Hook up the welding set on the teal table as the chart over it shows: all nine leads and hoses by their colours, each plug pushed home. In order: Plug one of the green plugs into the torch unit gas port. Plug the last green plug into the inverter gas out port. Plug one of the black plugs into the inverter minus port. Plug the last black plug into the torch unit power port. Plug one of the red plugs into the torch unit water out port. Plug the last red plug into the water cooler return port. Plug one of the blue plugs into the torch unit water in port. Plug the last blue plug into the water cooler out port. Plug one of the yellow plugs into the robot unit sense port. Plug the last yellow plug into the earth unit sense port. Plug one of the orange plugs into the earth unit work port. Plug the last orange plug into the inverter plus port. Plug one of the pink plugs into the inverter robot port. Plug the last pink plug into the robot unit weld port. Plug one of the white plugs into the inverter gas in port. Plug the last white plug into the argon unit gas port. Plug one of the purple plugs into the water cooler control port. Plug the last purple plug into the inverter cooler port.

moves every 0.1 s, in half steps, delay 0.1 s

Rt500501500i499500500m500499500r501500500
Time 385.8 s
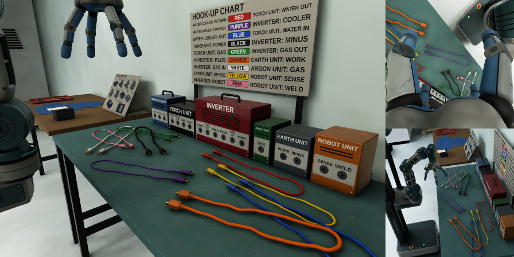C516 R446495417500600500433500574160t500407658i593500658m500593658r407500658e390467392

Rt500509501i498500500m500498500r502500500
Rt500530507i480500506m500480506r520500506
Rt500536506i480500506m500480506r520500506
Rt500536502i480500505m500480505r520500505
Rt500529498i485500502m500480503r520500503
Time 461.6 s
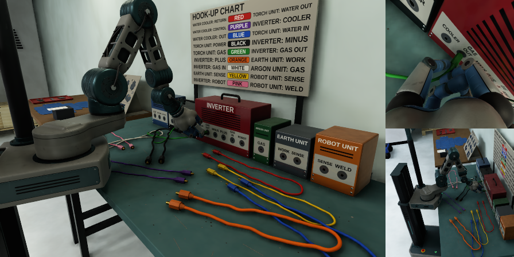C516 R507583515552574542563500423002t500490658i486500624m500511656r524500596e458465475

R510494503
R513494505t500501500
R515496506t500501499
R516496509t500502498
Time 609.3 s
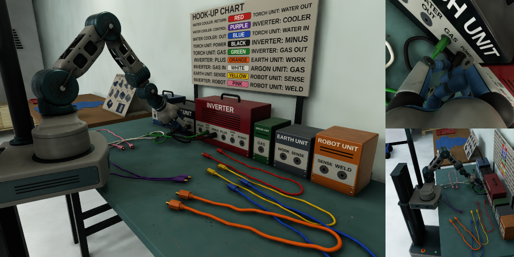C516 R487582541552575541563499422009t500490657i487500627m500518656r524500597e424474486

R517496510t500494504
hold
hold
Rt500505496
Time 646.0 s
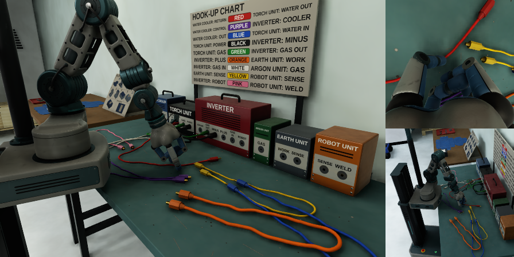C516 R485591457533594509525501403026t500477658i488500627m500522657r524500597e433464451

hold
hold
R499480497
R498458499497500501500
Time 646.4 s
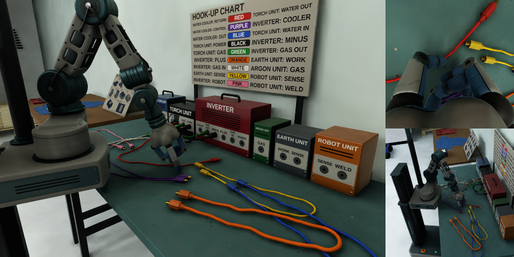C516 R485590456533594509524500403026t500477657i488500627m500522657r524500597e432464451

R500444500
R499444502
R502444501
R500448500
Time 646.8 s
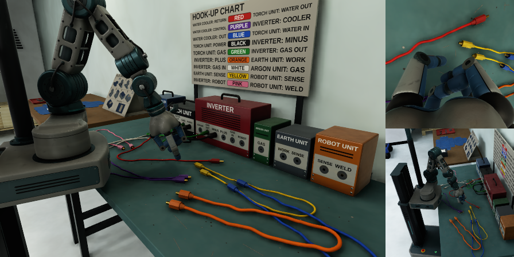C516 R485579457533594508524500403025t500478657i488500627m500522657r524500597e424459452

R501468498
hold
hold
R500500500
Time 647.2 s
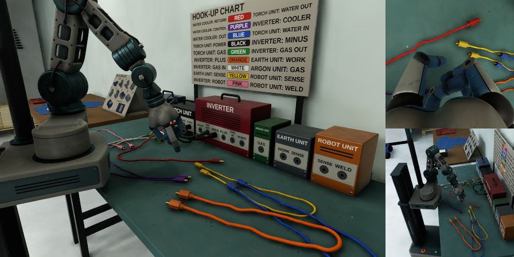C516 R485574456533594508524500403025t500478657i488500627m500522657r524500597e418457453

hold
R500492500
R502476501
R500462500
R500456500
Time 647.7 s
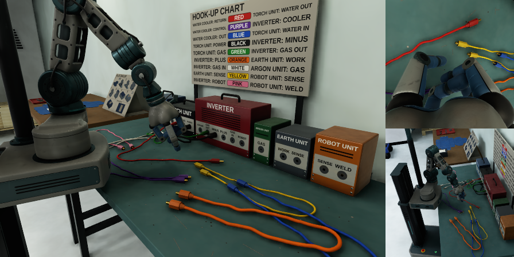C516 R485571457533594508524499403025t500478657i488500627m500522657r524500597e414456453

R500456500
R502460501
R500472500
R500486500
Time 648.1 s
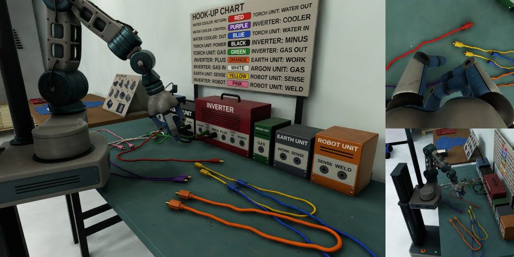C516 R485563457533594508524499403025t500478657i488500627m500522657r524500597e409455454

hold
hold
hold
B500500504
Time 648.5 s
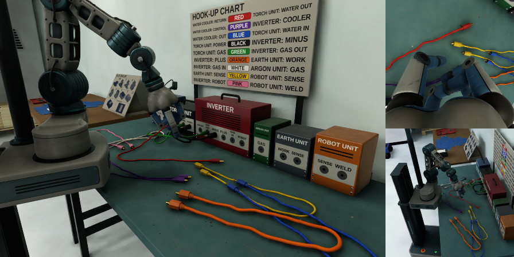C516 R485561457533594508524500403025t500478657i488500627m500522657r524500597e407454454

B500500517
B500500535
B500500551
R499500502 B500500561
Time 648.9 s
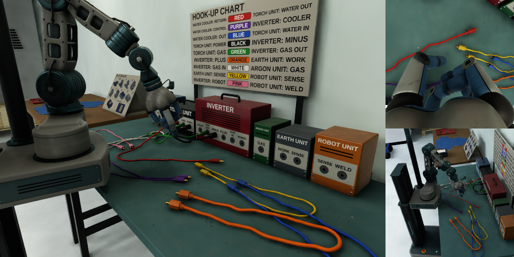C516 R482561463532594510531500405025t500478657i488500627m500522657r524500597e405454454

B500500565
B500500563
B500500556
B500500545
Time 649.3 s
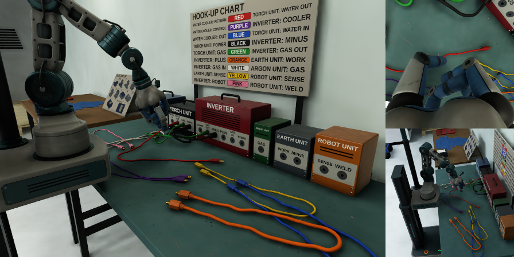C516 R470561478530594516549499413025t500478657i488500627m500522657r524500597e397454455

B500500529
R501500499
hold
hold
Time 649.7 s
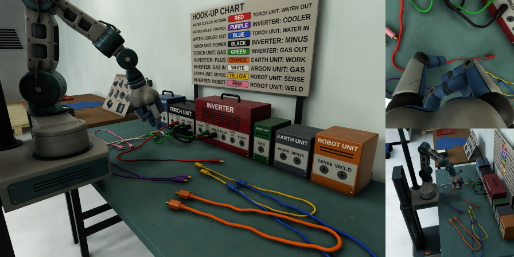C516 R465561483528594518555499416025t500478657i488500627m500522657r524500597e392454455

hold
hold
hold
R522506494501512499500
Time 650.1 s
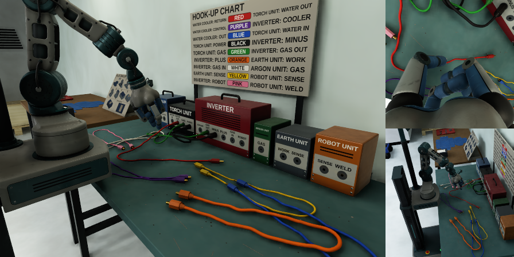C516 R465561483528594518555500416025t500478657i488500627m500522657r524500597e393454455

R542514487503524494500
R558520483506530489500
R562520482507534483500
R563522481507536481500
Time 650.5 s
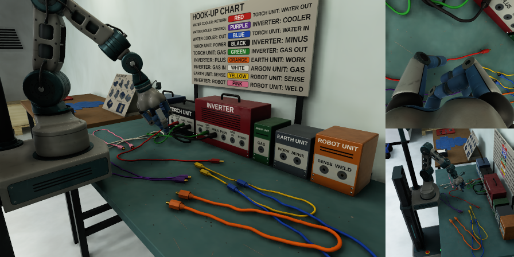C516 R474564480536592515540500408025t500478657i488500627m500522657r524500597e398455457

R566526481507538478500
R569530481507540472500
R566532481504540469500
R560532483502538469500
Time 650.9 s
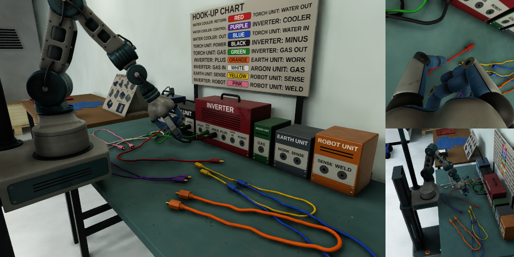C516 R488570476554584507513500401025t500478657i488500627m500522657r524500597e408458460

R557530486499536469500
R552530488499532469500
R544532492499526472500
R536530495497520479500e540556547
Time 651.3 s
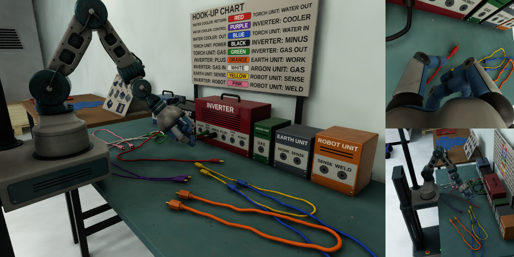C516 R500576472569572492488500401025t500478657i488500627m500522657r524500597e421465469

R526528496497514484500e528550537
R514516498
hold
hold
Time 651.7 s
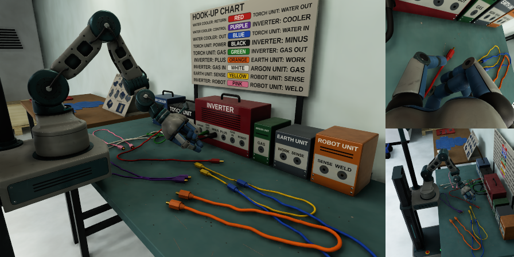C516 R505580471574565485480500402025t500478657i488500627m500522657r524500597e428474477

hold
R520508495
R540514491
R552520488
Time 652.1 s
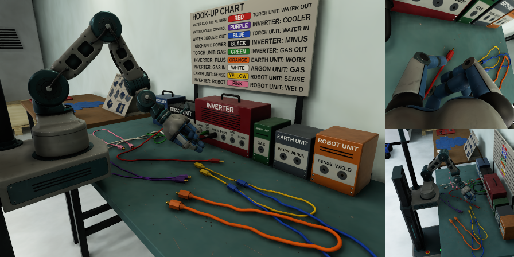C516 R509582471575565485480500402025t500478657i488500627m500522657r524500597e431476477

R549524488500498500500
R543526491
R539528492
R529528493500498500500
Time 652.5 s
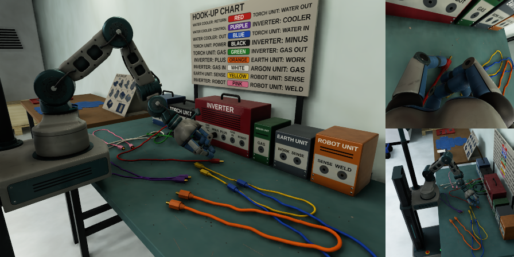C516 R517586469575565485481500402025t500478657i488500627m500522657r524500597e438479476

R520526495
R510522499
R504518499
R501510499
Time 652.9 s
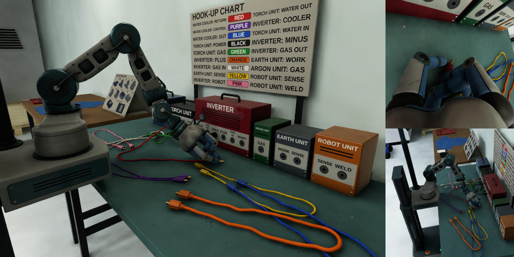C516 R521592468575565486482499402025t500478657i488500627m500522657r524500597e445484476

hold
hold
Rt500508501m500492498
hold
Rt500509500m500492498
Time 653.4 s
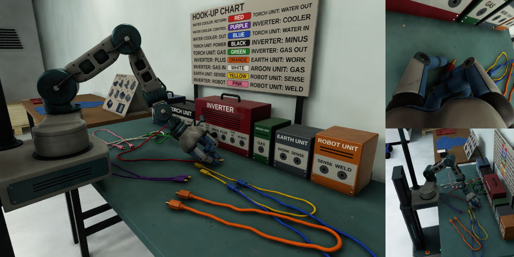C516 R521592468575565486482500402018t500482658i488500627m500518656r524500597e445485476

Rt500508499m500491498
Rt500511497m500491497
Rt500513495
R499504499500500500500t500515493
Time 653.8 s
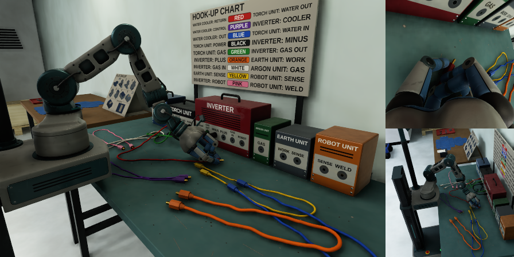C516 R521592468575565486482500402012t500486660i488500627m500517657r524500597e445485476

Rt500514491
Rt500511492
hold
hold
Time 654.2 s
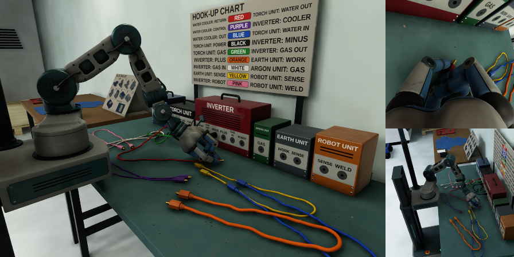C516 R521592468575565486482500402011t500488658i488500627m500518658r524500597e445485476

hold
R494486500
R489470502500498500500
R478456509500488500500t500500501
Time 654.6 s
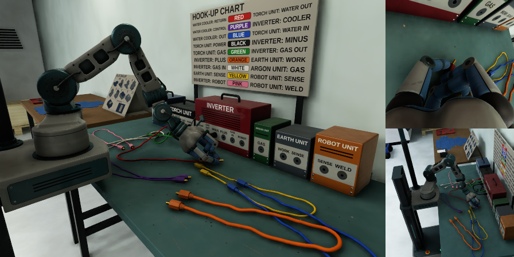C516 R521592468575565486482500402012t500488657i488500627m500519658r524500597e445484476

R471458516500476503500
R465460524500466503500t500500502
R460464531500460503500t500504500
R455466540500454503500t500509496e456464448
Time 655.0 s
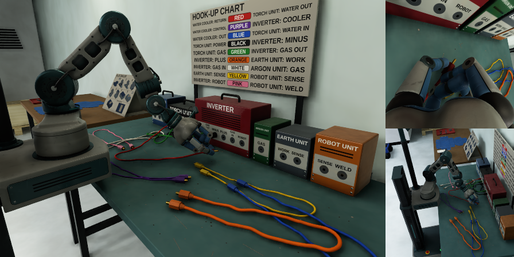C516 R515583471575566497497499400013t500484660i488500627m500516657r524500597e438475470

R452468546501450504500t500513493e456468445
R448470553501446504500e455478447
R445472558500442503500e459486451
R440472565500438503500t500502498e468490459
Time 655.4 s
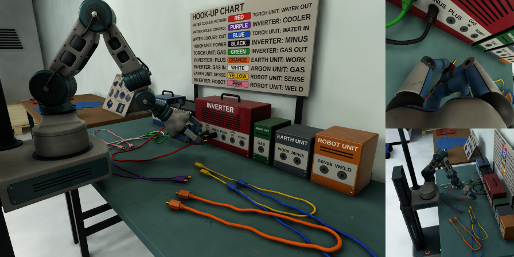C516 R504576483569568525535499406012t500488658i488500627m500518658r524500597e426467458

R440474568500434503500t500502497e483492467
R441480572500434503500t500503496e498494480
R442482574498434504500t500507496e510496493
R445484574498436504500t500510496e515498502
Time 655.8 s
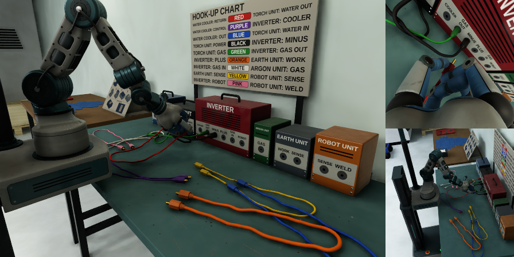C516 R492572495554569549568499427012t500485658i488500627m500517657r524500597e424466454

R450486570500440503500t500512496e515504505
R454488566500444503500
R457490563498448504500
R462492559497452503500
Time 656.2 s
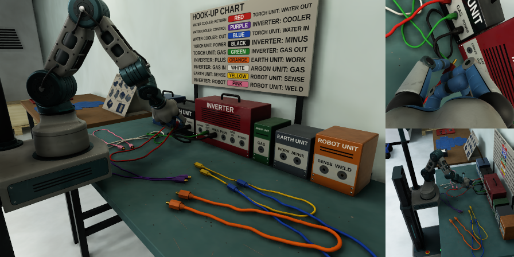C516 R480568512525571566594500465012t500488658i488500627m500519658r524500597e427466457

R465494556499456501500
R465494553499462501500
R468494554499472501500
R461494562500488500500
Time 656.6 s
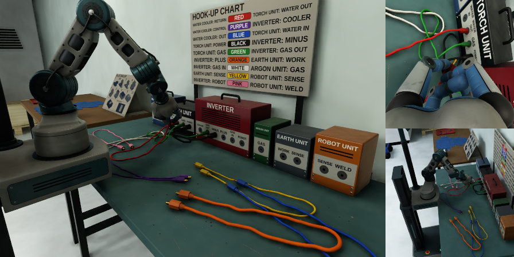C516 R473567522506572569600500491012t500489658i488500627m500519658r524500597e429467460

R451494571500506500500
R441494581500522500500
R436496585497534500500e415490537
R435498586497538500500
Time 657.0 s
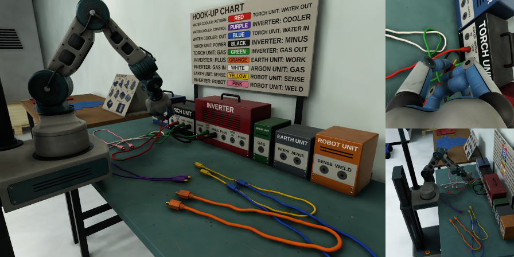C516 R462566539508573568599501487012t500489658i488500627m500519658r524500597e418466469

R435498589499540499500
R439500590499540499500
R439504593499540499500
R440506595499540499500
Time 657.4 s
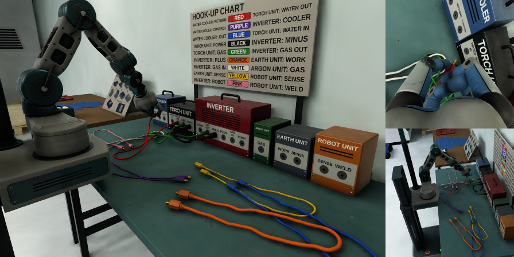C516 R451567555523574563594501465012t500489658i488500627m500519658r524500597e406465476

R447512596499540499500
R455518597500540500500
R467526595500538500500
R482534584499534499500
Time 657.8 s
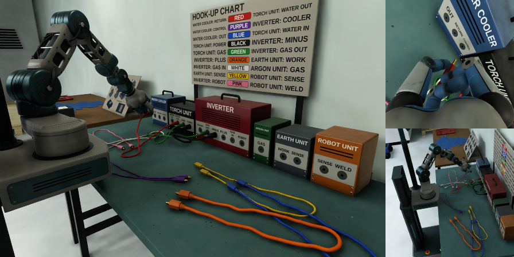C516 R440570574539575554581501441012t500489658i488500627m500520658r524500597e394472491

R496538573499532499500
R508536557500526500500e491572562
R518534543500522500500
R520526528501514499500
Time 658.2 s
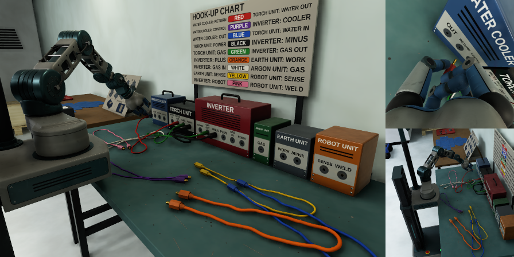C516 R439578591550576542564500423012t500489657i488500627m500520659r524500597e390490509

R516520518501506499500
R510510508
hold
hold
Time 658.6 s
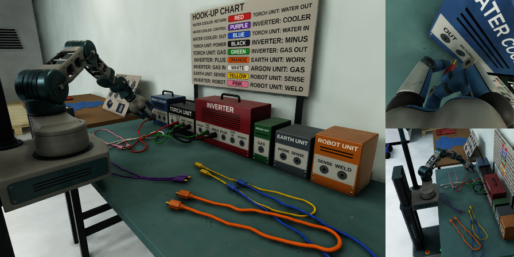C516 R442581594552576540561500420012t500489657i488500627m500520659r524500597e391493512

R500500500
hold
hold
hold
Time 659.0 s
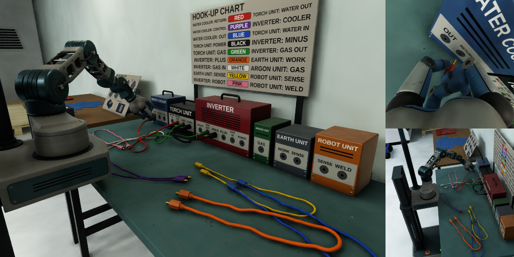C516 R442581594552575540561500421012t500489657i488500627m500520659r524500597e391494512

R507502505500506500500
R511504509500510500500
R514504512500510500500
R512502511501508499500
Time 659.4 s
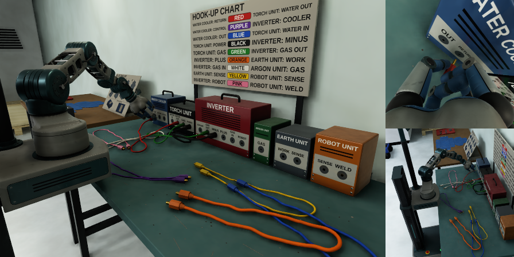C516 R443582595554575537557500418012t500489657i488500627m500520659r524500597e391496514

R511500506501506499500
R507500505
R506498503500502500500
hold
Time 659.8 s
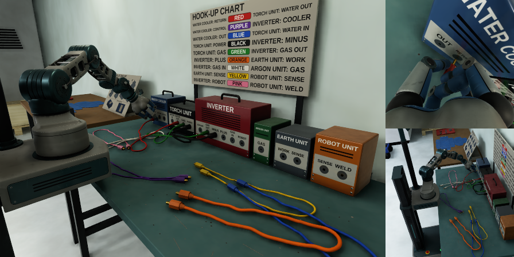C516 R445582597556575536555500416012t500489657i488500627m500520659r524500597e392498515

hold
R500500500
hold
hold
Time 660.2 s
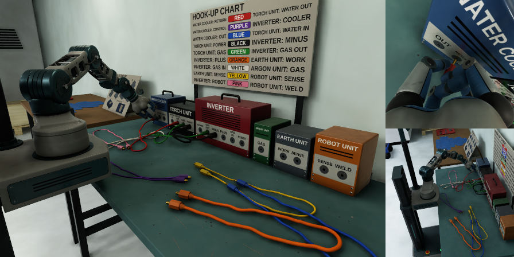C516 R445582597556575536554500416012t500489657i488500627m500520659r524500597e392498515

hold
hold
hold
hold
hold
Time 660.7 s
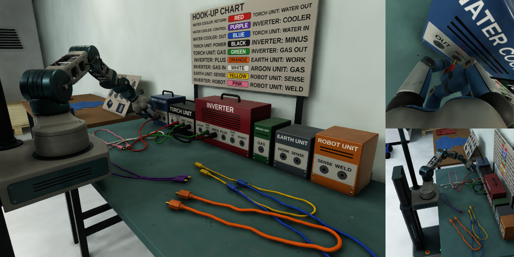C516 R445582597556575536554500416012t500489657i488500627m500520659r524500597e392498515

hold
R500500500
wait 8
R503498503
R505498506
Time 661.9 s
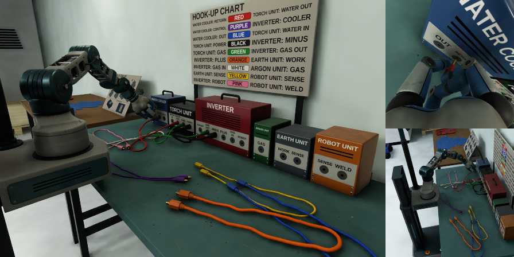C516 R445582597556575536554500416012t500489657i488500627m500520659r524500597e392498515

R508500506
hold
R508498503t500498501
Rt500497501
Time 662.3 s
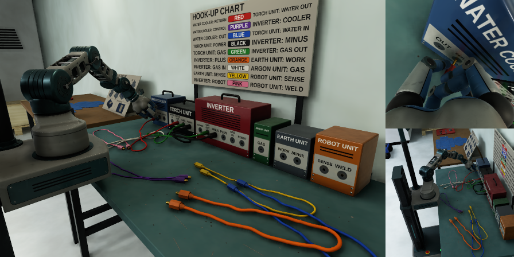C516 R445582598555575536554500416012t500490657i488500627m500521659r524500597e392499516

Rt500496501
Rt500500499
Rt500505497
Rt500510495
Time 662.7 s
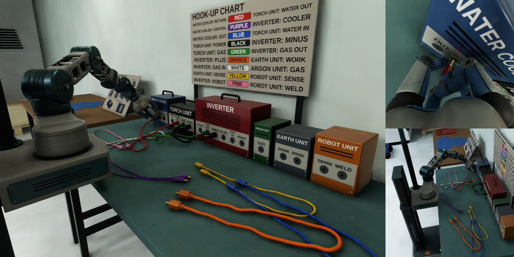C516 R446582598556575536554500416013t500483659i488500627m500515657r524500597e393499516

hold
hold
Rt500506499
Rt500509499
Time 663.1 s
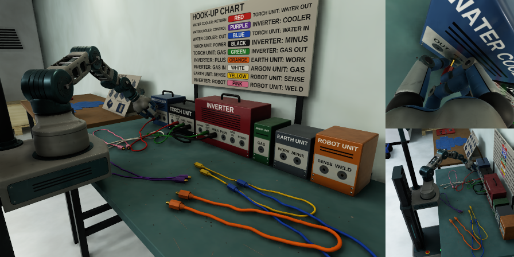C516 R446582598556575536554500416013t500485658i488500627m500517657r524500597e393499516

Rt500511498
R506500503t500514495
R510500505t500514492
R510498505t500509494
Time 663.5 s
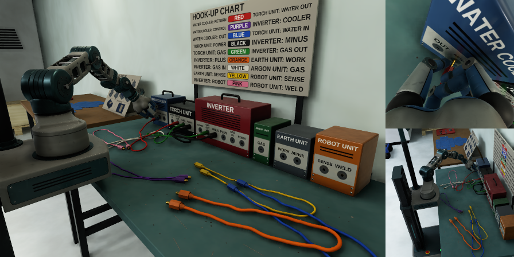C516 R446582598556575536554500416012t500488660i488500627m500519658r524500597e393499516

R507498505
R510498505
R511498506
R511498506
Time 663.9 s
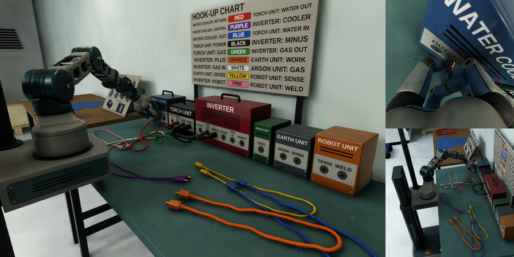C516 R447582599555575535554500416012t500490658i488500627m500521659r524500597e394499517

R512498505
R512498505
hold
Rt500496501
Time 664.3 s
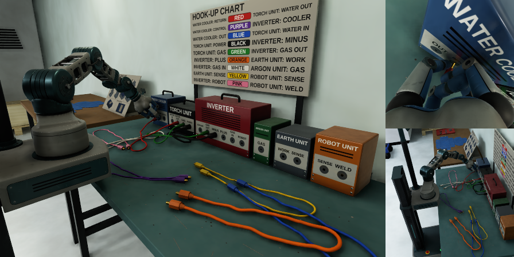C516 R448582599555575536555500416012t500490657i488500627m500521659r524500597e394500517

Rt500495501
Rt500494500
Ri501500501m500490496
R508498506t500499500
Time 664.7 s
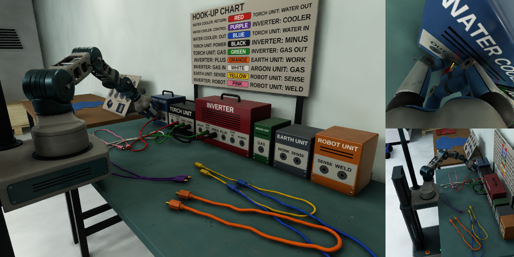C516 R448582599556575536554499416013t500486657i487500627m500518658r524500597e394500517

R507498505t500502501m499492497
R503498503
R497498497t500504500
R493500495t500506499
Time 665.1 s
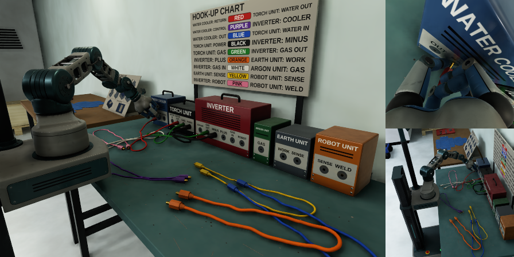C516 R448582599556575536554499416013t500486658i488500627m500518658r524500597e394499517

R488500492t500508498
R483500491t500509497
R485500489t500508496
R492500494t500507494
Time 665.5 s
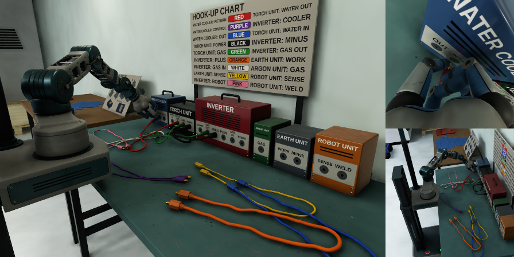C516 R446582597556575536554500416008t500489659i488500628m500516657r524500597e393498516

Rt500503496
Rt500500497
Rt500496502
Rt500496503
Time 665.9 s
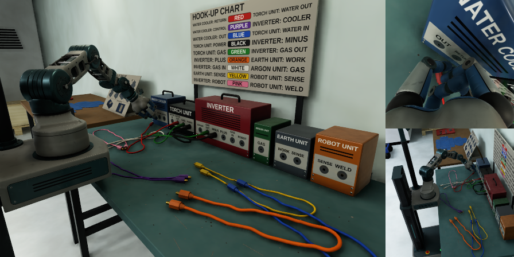C516 R445582597556575536554500416000t500493654i488500628m500511655r524500597e392498515

R501500499
Rt500490501m500507502
Rm500507501
Rt500491500m500507501
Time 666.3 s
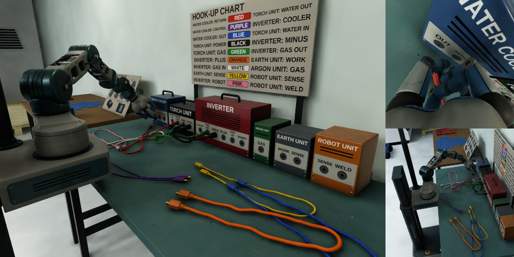C516 R445582597556575536554500416005t500487657i488500628m500511655r524500597e392498515

Rm500508502
hold
Rm500504501
hold
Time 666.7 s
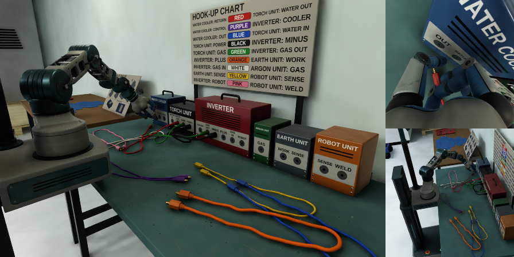C516 R445582597556575536554500416023t500478657i488500628m500520657r524500597e392498515

hold
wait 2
R491482490500498500500
R483466478501494499500
R480462472503482497500
